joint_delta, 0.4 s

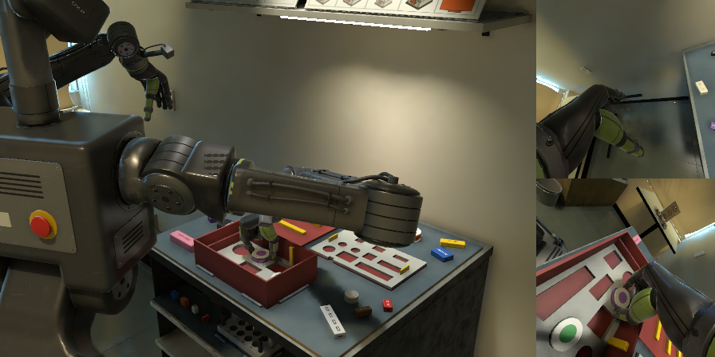R joints 21 83 -41 128 89 -44 -43, 340 -255 37, 16 -4 -99, 27 96 0, 24, tips 15 19 125, 15 71 126, 6 45 63, -10 43 56, -22 42 50. L joints 94 26 -69 91 61 -94 58, 567 87 281, 0 0 -100, -100 0 0, 96, tips 15 12 123, 21 -106 124, 4 -106 125, -13 -107 122, -28 -104 102. Torso joints 380. Base. Camera -637 -565 640, 89 26 -38, 28 -96 -2

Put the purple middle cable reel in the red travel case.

R503505504504506498502516t500489500i500512500m500499505r500498503l500499503 B500500500
